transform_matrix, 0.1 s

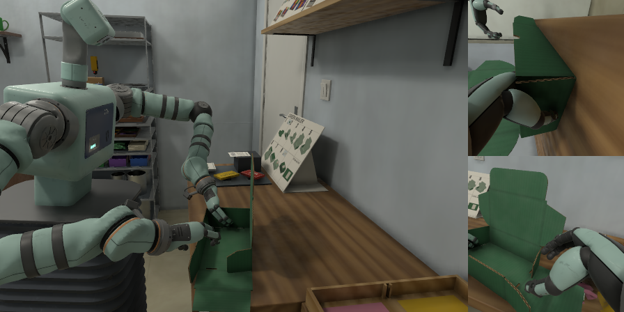R 415 -279 908, 15 65 -74, 96 9 28, 48, tips 12 9 105, 18 69 106, 4 70 105. L 474 -7 823, 65 -1 -76, -8 99 -9, 5, tips 12 -32 104, 18 -49 105, 4 -52 105. Camera 490 -896 1276, 0 96 -27, 100 1 2
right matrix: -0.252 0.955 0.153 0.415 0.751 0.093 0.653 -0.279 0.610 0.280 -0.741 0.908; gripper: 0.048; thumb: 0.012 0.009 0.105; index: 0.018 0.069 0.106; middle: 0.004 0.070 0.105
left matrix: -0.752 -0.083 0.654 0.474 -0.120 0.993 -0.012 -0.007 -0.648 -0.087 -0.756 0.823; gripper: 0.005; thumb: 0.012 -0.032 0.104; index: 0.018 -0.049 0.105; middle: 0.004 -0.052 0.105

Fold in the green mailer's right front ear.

right matrix: -0.211 0.951 0.225 0.405 0.728 -0.001 0.686 -0.288 0.652 0.308 -0.692 0.888; thumb: 0.013 0.009 0.105; middle: 0.004 0.070 0.106
left matrix: -0.738 -0.081 0.670 0.475 -0.119 0.993 -0.011 -0.006 -0.664 -0.087 -0.743 0.818; gripper: 0.000; thumb: 0.014 -0.042 0.101; index: 0.017 -0.044 0.103; middle: 0.004 -0.049 0.104
